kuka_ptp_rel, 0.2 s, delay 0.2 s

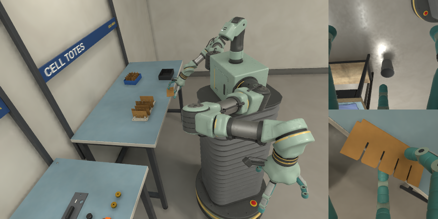R joints 95 122 -131 118 -144 28 -62, 240 -586 7, 59 -14 -79, -23 -97 0, 92, tips 0 -110 130, 39 22 147, -7 4 147. L joints 105 19 68 111 27 124 93, 195 576 303, 0 0 -100, 0 -100 0, 142, tips 0 82 147, 71 -41 147, -71 -41 147. Torso joints 408. Base. Camera 532 874 934, -10 -80 -59, -96 23 -14

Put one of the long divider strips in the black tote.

R: PTP_REL {A1 -2.22, A2 -0.56, A3 3.56, A4 0.71, A5 1.98, A6 1.10, A7 -0.66}
R: GRIP(92.2)
